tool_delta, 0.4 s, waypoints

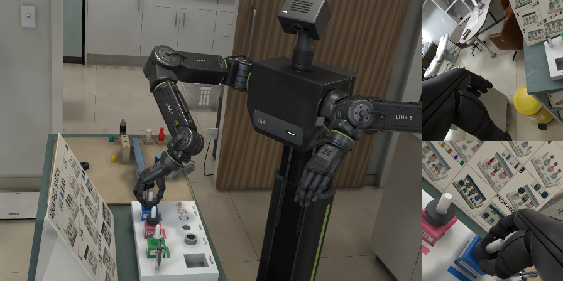R -90 743 1273, 1 100 -1, -98 1 -22, 25, tips 11 20 104, 20 58 105, 5 58 104, -8 35 47, -18 35 43. L 290 546 1042, 0 100 0, 69 0 72, 81, tips 13 10 103, 18 -89 104, 3 -90 105, -11 -90 102, -24 -88 86. Base. Camera 836, 4 39 92, 99 -11 0

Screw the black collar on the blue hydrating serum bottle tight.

R501501500498499524485t505518495i499490498m500493498r500501499l500500500 L500499500500500500500 B500500500
